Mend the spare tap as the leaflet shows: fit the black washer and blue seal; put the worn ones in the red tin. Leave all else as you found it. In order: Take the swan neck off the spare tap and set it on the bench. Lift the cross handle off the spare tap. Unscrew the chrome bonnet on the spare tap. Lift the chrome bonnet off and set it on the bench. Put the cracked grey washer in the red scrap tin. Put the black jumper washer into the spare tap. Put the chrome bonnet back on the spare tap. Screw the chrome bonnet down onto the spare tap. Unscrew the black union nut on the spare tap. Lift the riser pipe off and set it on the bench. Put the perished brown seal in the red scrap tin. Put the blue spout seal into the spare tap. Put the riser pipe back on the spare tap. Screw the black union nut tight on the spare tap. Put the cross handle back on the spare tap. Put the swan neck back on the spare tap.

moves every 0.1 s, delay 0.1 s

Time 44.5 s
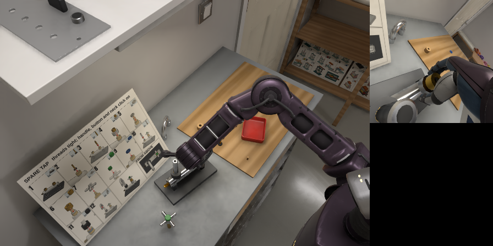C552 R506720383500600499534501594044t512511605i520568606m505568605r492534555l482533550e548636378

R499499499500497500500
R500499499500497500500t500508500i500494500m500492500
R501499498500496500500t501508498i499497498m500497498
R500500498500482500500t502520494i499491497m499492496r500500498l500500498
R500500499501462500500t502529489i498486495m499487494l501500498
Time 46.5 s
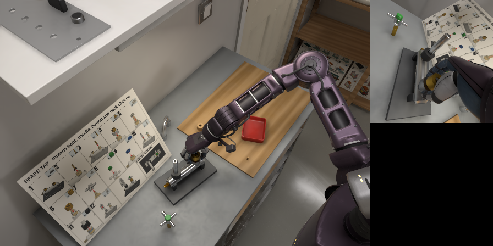C552 R504720383500600501402500479029t512518604i521560605m505560605r492534548l482535543e582643406

R500499499500501499500t500510498i499495499m500495499
R500499499500502500500t501500500i499500500m499500500r500499501l500499500e502503502
R500500499500510500500t500498500i499503500m500502500e505509505
R501500499500523499500t500497500i499505500m500504500e505517507
R500500499500531500500t500492500i500508500m500508500r500500502l500500501
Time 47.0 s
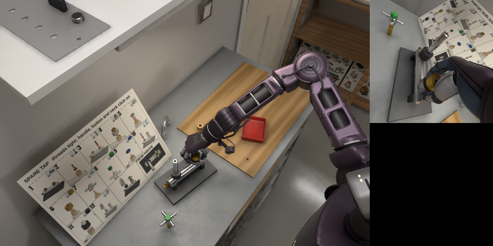C552 R504720383501600500401501489034t512515605i520562605m505562605r492534548l482534543e583645407

R499499499501538501500t501494500i500506500m500508500r500500503l500499503
R499499498501543500500t501497500i500502500m500503500r500499503l501498503
R500499498500546500500r500500505l501499504
R500500498500548500500t500501500e466494484
R500501498500548500500l500500503e459479473
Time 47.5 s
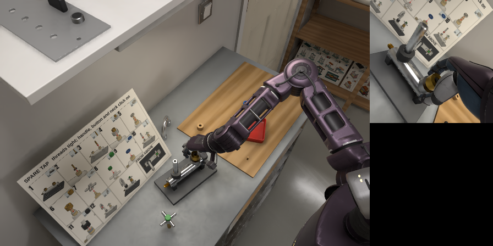C552 R505720384501600499420501560045t513510605i520568605m505568606r492534553l482533547e577650406

R500500498501547499500r499500502e456467462
R500499498501548499500e456465453
R500499499501549499500r500500501l500500501e462478457
R501499499500549499500e468489462
R501500499500547499500e472494465
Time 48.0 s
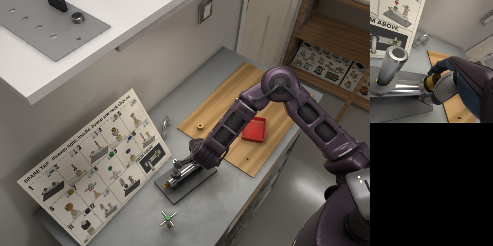C552 R505720384500600499496501600044t513511605i520567605m505568606r492534556l482533550e556638388

R501499498500533500500
R500499498500515500500
hold
hold
R500499499501498500500t500502500i500497500m501497500
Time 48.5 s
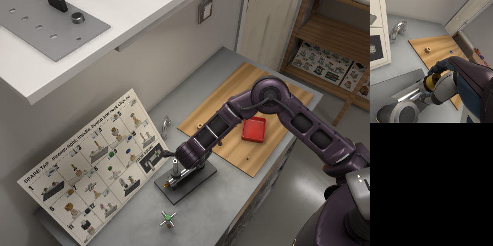C552 R506720384500600499534501594044t513511605i520567605m505568606r492534556l482533550e549637379

R500499499501497500500t500512500i500488500m501488500
R500499499500496500500i500488500m500488500e501496498
R501499499500492500500t500510500i500494500m500494500
R500500498500474500500t500506499i499497499m500497499
R500500498500456500500t501517495i498491497m500492496r500500498l500500498e521492519
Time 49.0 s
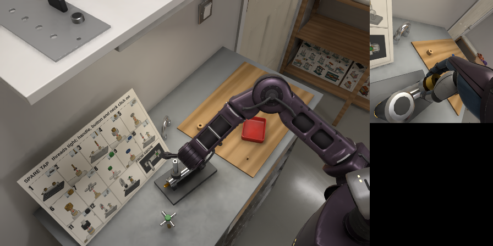C552 R506720384500600499523501597031t513516605i521560606m505560606r492534556l482533550e549635378

R501500498500446500500t502527491i498486496m499486494l501500498e532502536
R501500498499444500500t502529490i498484496m499485494r500500497e540512545
R500500498499443500500i498484495l501501498e547525550
R500499499500443500500r500500498e551530546
R500499499500443501500t501527490r500500498l500500498e550528537
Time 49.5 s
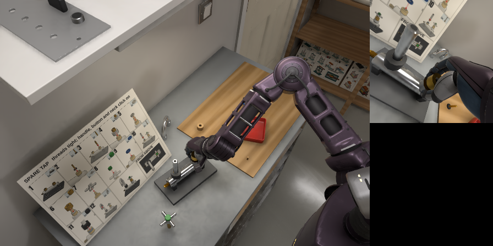C552 R505720384502600499431502572028t514518604i520560605m504560605r492534553l483533547e566639396

R501500499500445501500r500500498l500500498
R501500499500455500500
R501500499500465500500t500527491r500500498l500500498
R501500499499470500500
R500499499499474500500r500500498l500501499e503497500
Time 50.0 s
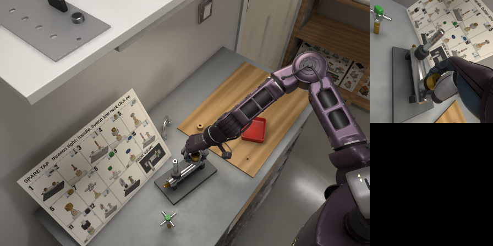C552 R504720383501600501400501497028t513519604i520559605m504560605r492534550l482533544e582644406

R500499499500484500500
hold
Ri498485496r499501499l500501499
hold
Rt500521494i499489497m501489496
R500499499500502500500t500507499i500496499m500496499r501500500
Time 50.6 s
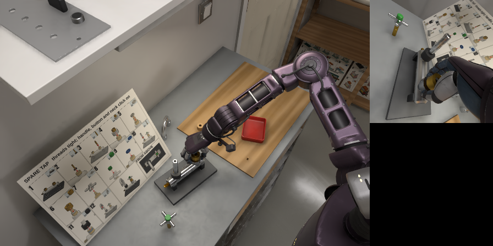C552 R504720383501600501402501478028t513518604i520559605m504560605r491535548l482535543e583643406

R500499499500505500500t500499500i500501500m500501500r501499501l500499501e503504502
R501500498500515500500t500497500i499503500m499503500e505513506
R501500499500526500500t500496500i499505500m500505500e504517507
R500499500501533500500t500492500i499508500m500508500r500500502l501499502
R499499499501540500500t500495500i500507500m501506500r499501504l501498503
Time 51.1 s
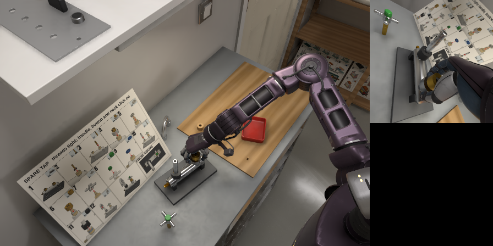C552 R504720383501600500400501499036t513515605i520563605m504563605r492534549l482534544e584647408

R499499497500545501500t500498500i500502500m501502500l500499504
R499500498500547501500r500499503e470500488
R500500498500548500500m501499500r500499503l500500502e463489480
R499500498500548499500r500500502e457475469
R500500498501549499500l500500501e454466458
